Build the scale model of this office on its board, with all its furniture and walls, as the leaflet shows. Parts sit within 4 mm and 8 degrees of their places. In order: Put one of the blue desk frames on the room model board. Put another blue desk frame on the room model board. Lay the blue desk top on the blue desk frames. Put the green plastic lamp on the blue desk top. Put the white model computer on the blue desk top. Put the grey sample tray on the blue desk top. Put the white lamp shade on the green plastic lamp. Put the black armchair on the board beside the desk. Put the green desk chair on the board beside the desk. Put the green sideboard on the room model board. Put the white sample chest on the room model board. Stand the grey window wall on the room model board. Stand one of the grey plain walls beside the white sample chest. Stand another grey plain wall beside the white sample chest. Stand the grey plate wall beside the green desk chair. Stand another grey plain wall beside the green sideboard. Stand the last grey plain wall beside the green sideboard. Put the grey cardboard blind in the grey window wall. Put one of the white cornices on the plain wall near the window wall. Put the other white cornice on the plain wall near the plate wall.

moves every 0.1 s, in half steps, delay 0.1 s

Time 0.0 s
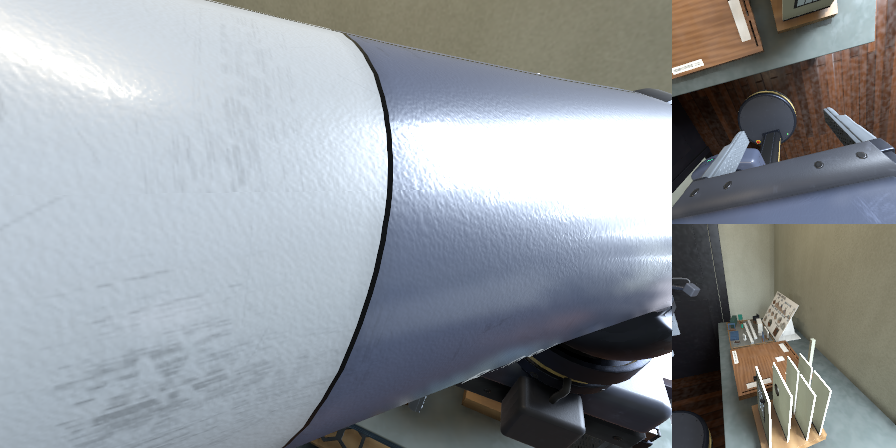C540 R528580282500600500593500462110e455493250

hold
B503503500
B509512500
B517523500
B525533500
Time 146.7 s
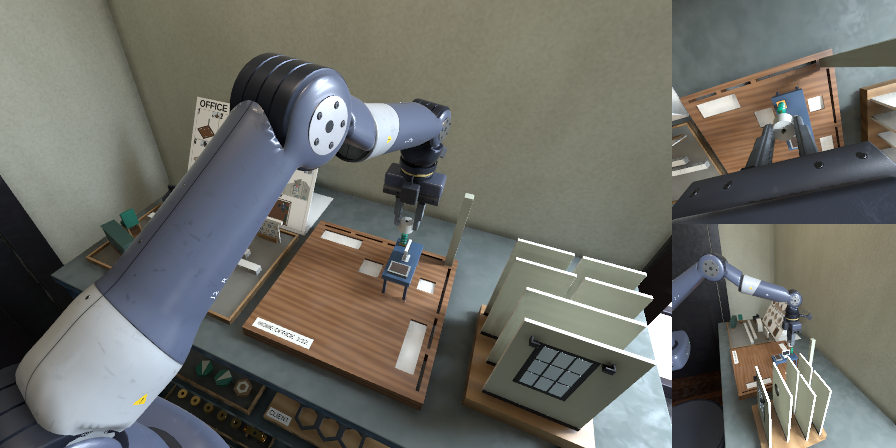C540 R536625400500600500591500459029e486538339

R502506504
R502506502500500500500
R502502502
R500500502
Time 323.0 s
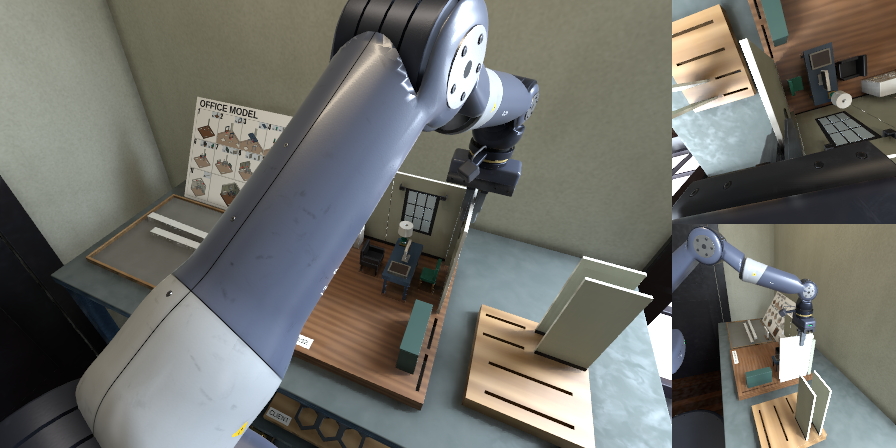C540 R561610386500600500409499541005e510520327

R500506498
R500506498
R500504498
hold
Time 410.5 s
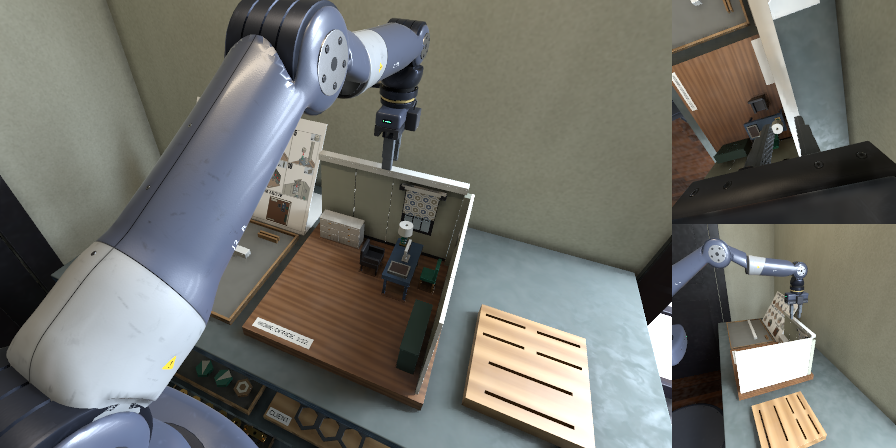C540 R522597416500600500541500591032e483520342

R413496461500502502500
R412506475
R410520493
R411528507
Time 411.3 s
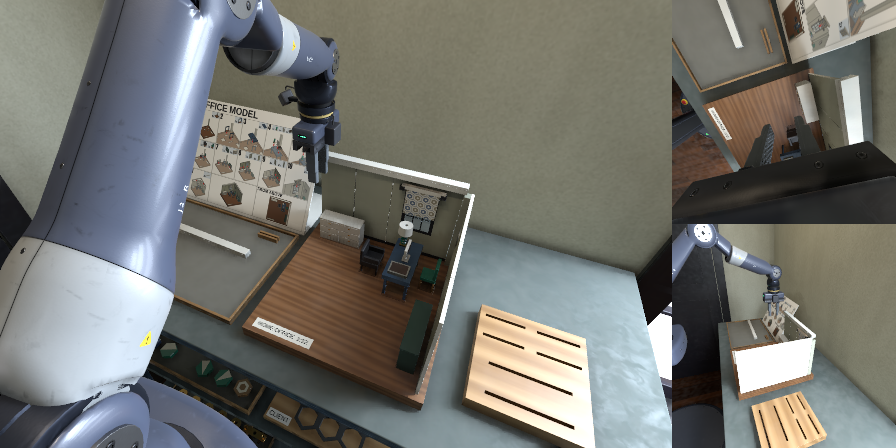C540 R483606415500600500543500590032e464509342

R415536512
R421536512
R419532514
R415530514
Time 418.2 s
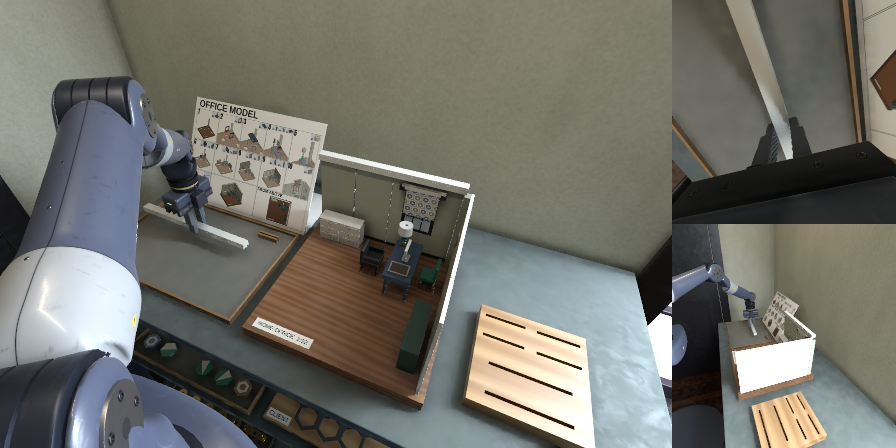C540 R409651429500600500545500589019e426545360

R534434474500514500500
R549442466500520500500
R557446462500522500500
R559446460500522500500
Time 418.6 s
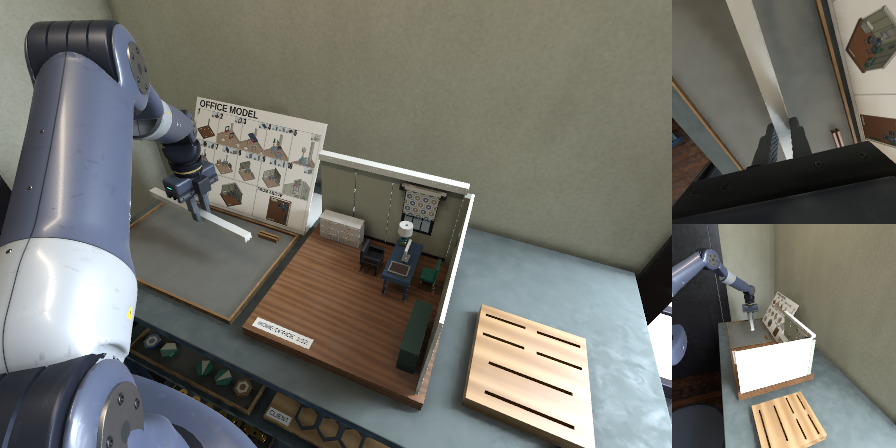C540 R419638422500600501557500582019e431528355

R557446456498522500500
R553446456498522500500
R555448458500522500500
R559446460500522500500
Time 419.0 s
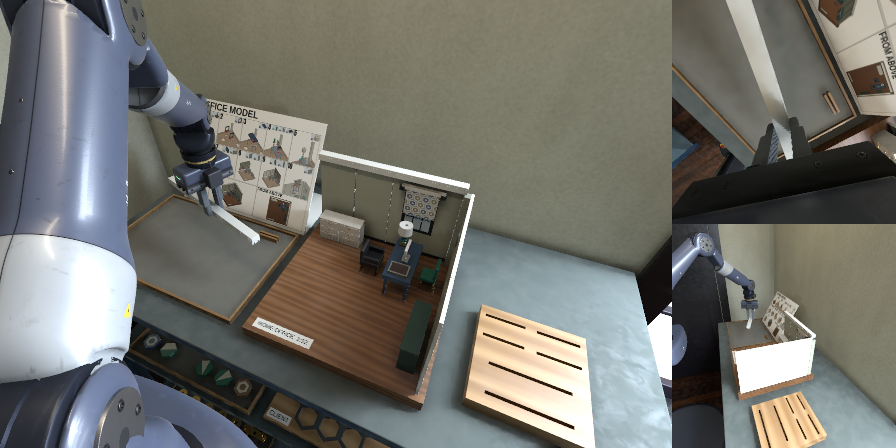C540 R431626413500600501570500571019e438514347

R557448460498522500500
R555450456498522500500
R557452456500524500500
R563456457500524500500
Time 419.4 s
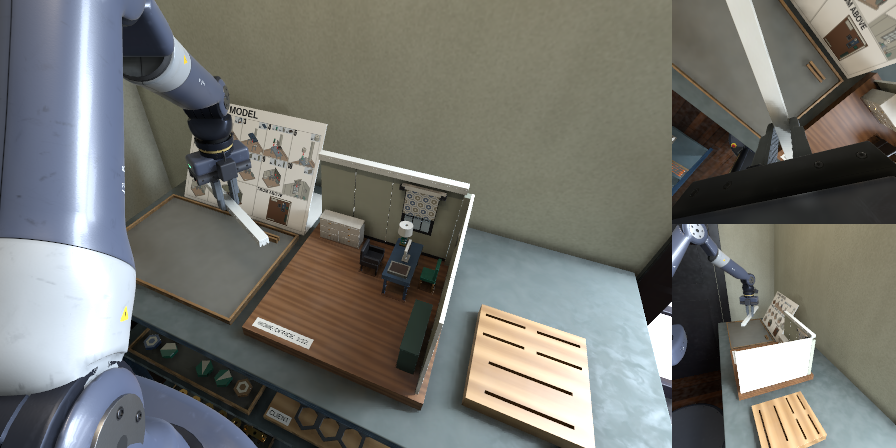C540 R445614403499600501583500556019e445503338

R567468459498526498500
R571478459500528498500
R573482459500528500500
R575484458500526500500
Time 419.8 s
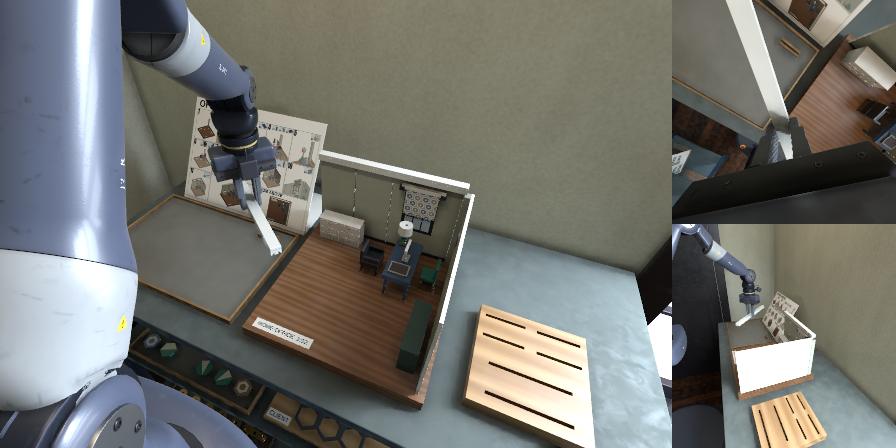C540 R459610395500600500592500540019e452496331

R578484456500528500500
R578482456500528500500
R575482458498528500500
R571482459498528500500
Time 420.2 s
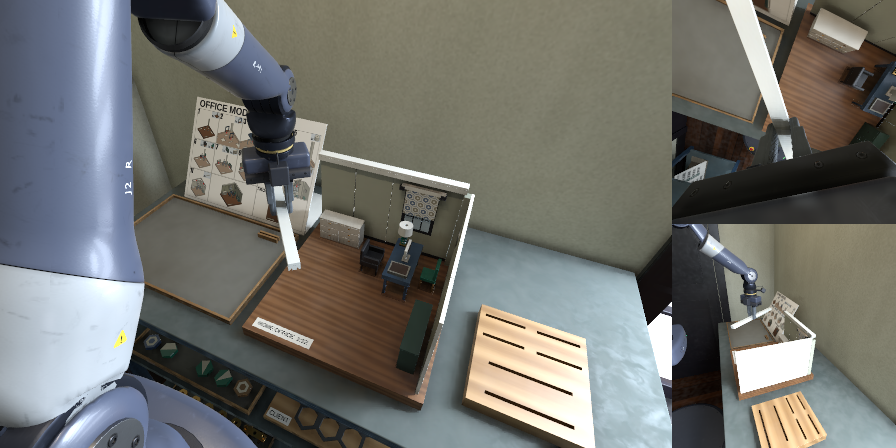C540 R477606385499600500599501516019e459492324

R573482459500526498500
R575484459500526498500
R571482459500528500500
R569482457500528500500
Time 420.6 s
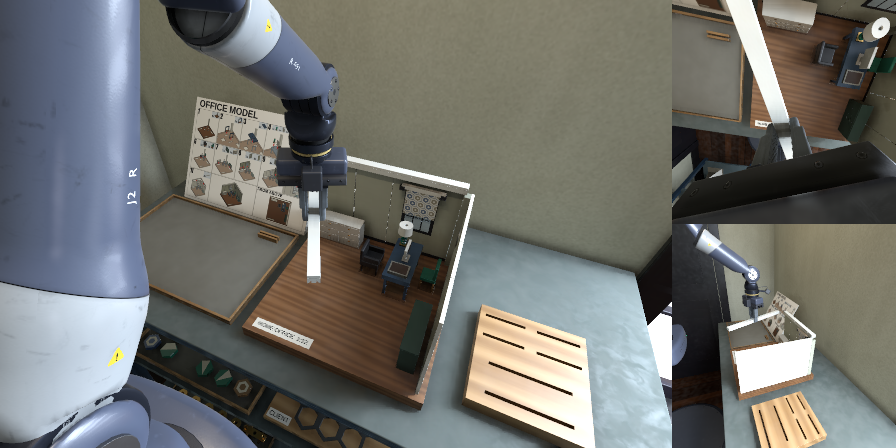C540 R491603377499600500600501498019e465490317

R567482459500528500500
R571480461500528500500
R575486463498524498500
R581490464498524498500
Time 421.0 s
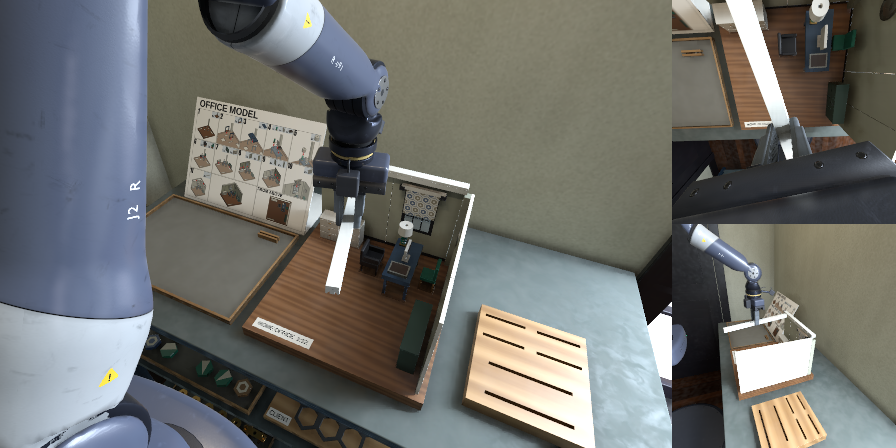C540 R507599368500600500597500477019e471488312

R582494472500520500500
R584494478500514500500
R586494480500510500500
R584496478500510498500
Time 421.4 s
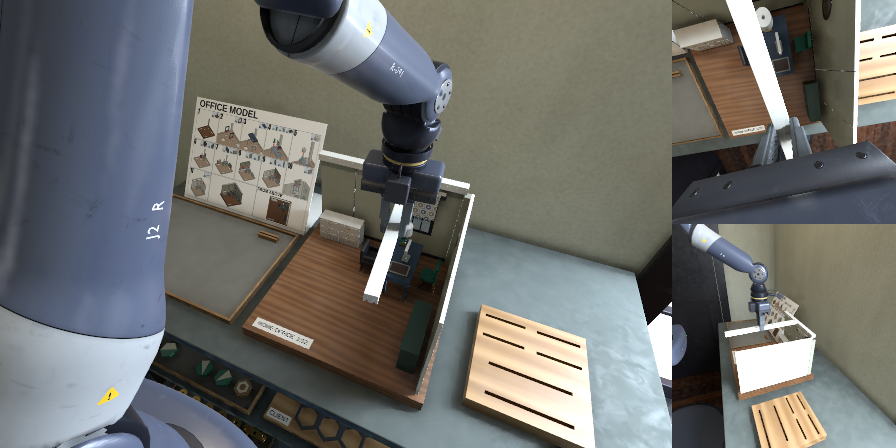C540 R528598362499600500594501465019e480491311

R580498476500510498500
R576502478500510500500
R563508483
R551512488500504498500
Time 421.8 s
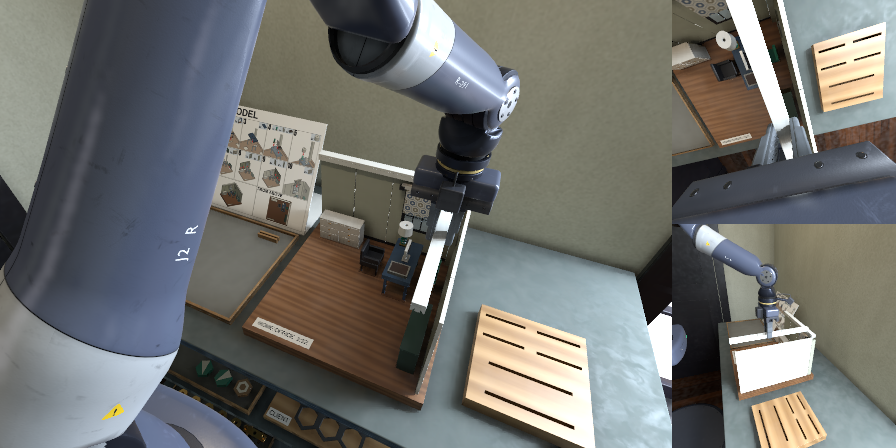C540 R544599358499600500591501459019e489496311

R537512493
R524508496
R512504499
hold
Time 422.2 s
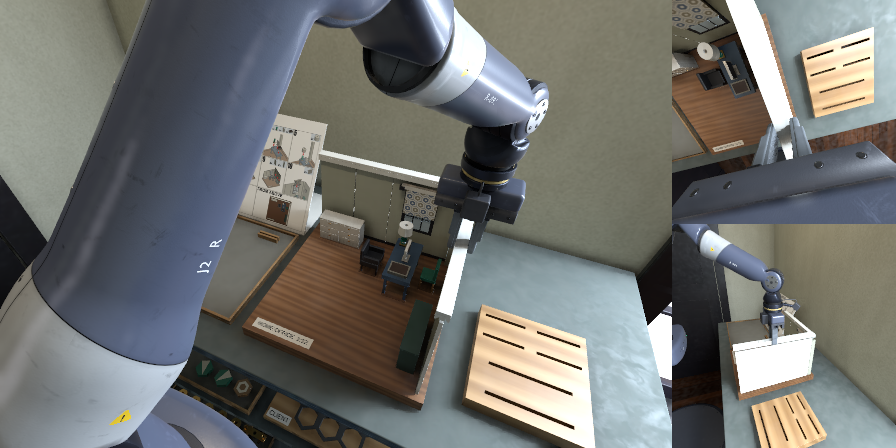C540 R549601357500600500591500459019e492498312

hold
hold
hold
hold
hold
R498500500
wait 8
R498502498
R498506498
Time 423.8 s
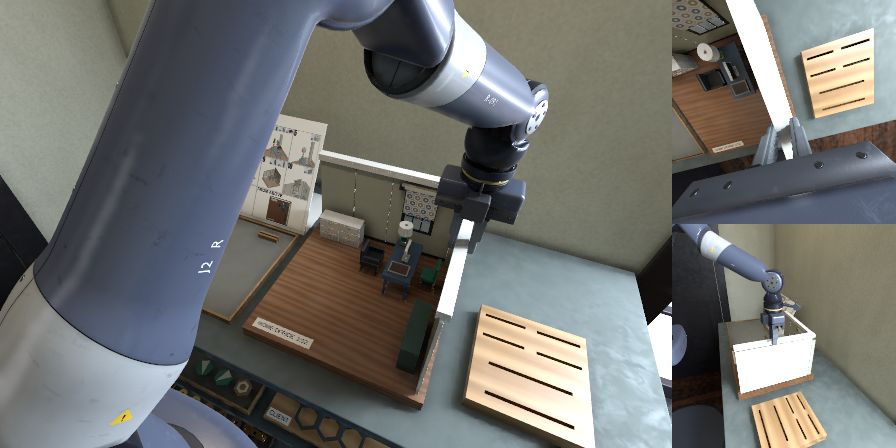C540 R548601358500600500591500459019e492499312

R498506498
R498504498
hold
hold
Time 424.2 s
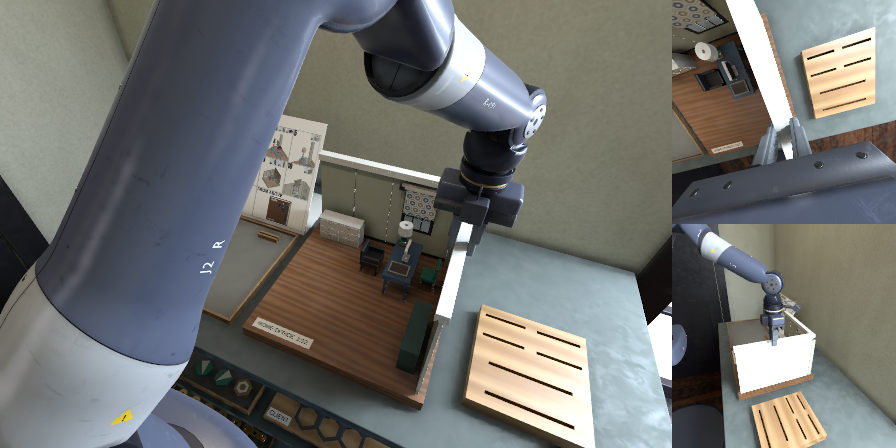C540 R548603358500600500591500459019e493499312

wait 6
R500500498
R500504498
R498506498
R498508498
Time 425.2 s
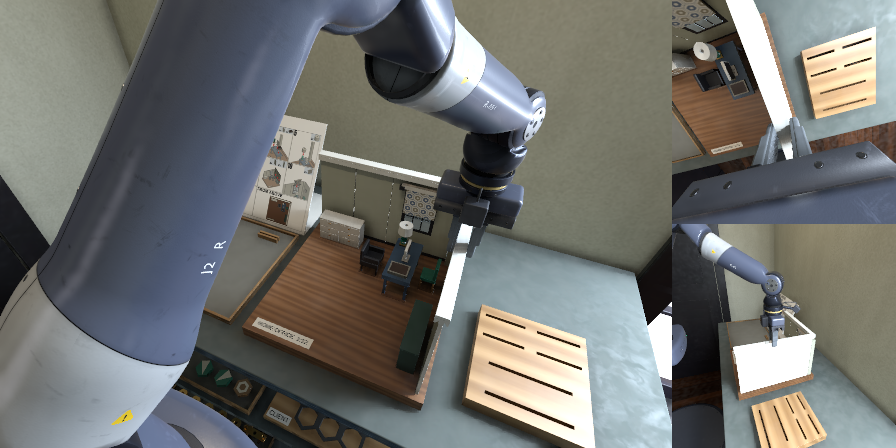C540 R548604357500600500591500459019e493499312

R498506498
R498504498
hold
hold
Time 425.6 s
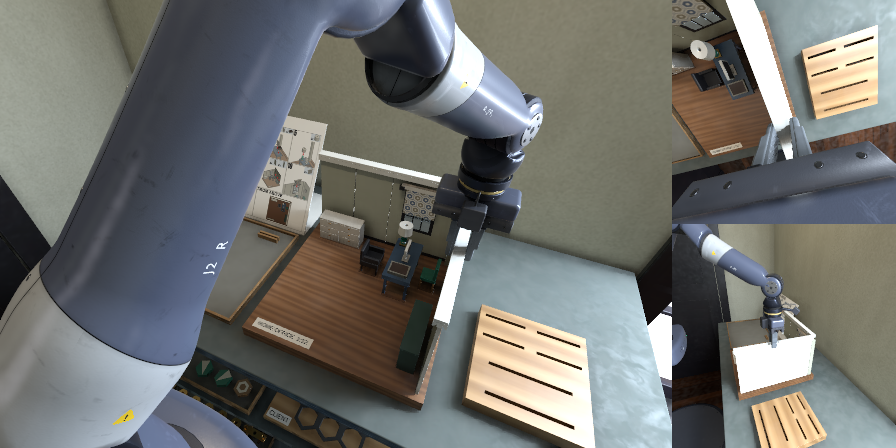C540 R548605357500600500591500459019e493500312

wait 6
R498502498
R500506498
R500508498
R498508500
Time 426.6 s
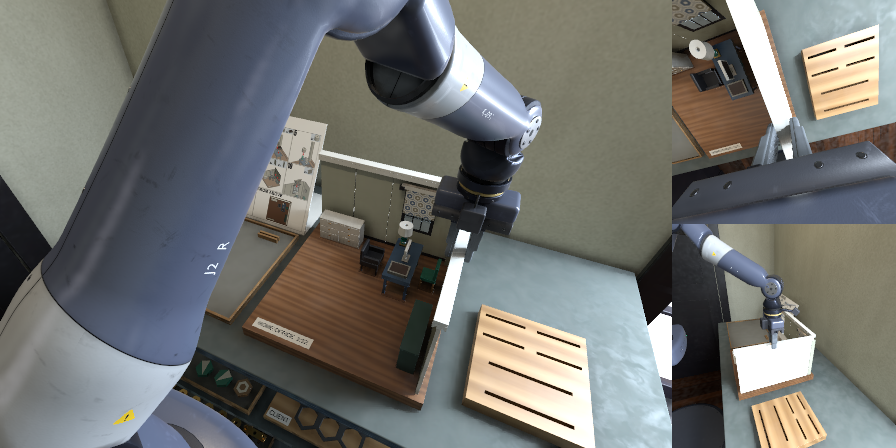C540 R548606357500600500591500459019e494500313

R498510500
R498514500
hold
hold
hold
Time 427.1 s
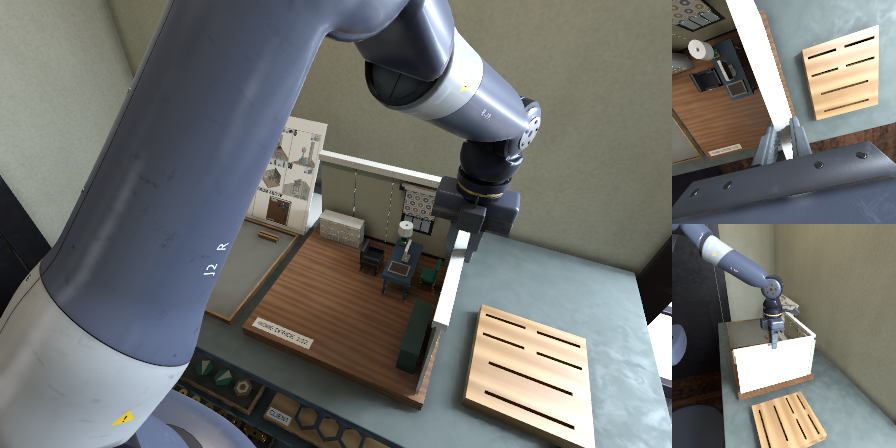C540 R548606357500600500591500459019e494500313

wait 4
R498508500
R498504500500500502515
R498502500
hold
R498498498
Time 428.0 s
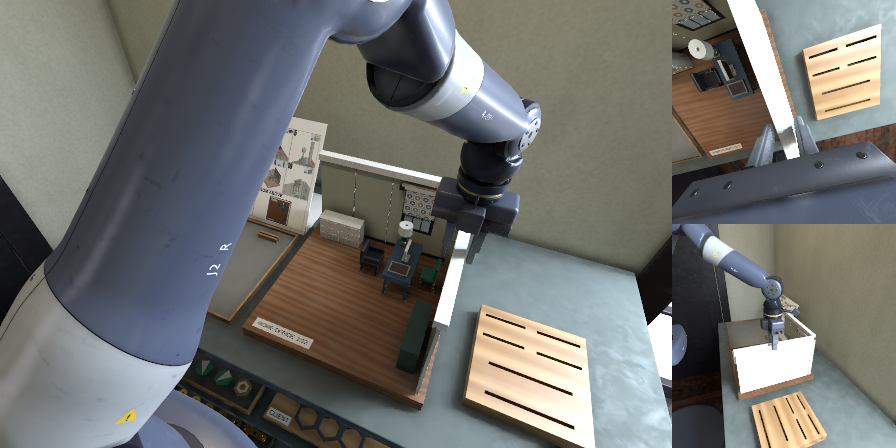C540 R548606358499600500591501459034e494500313

hold
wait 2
R500484498
R500466498500500500540
R490452495504500498540
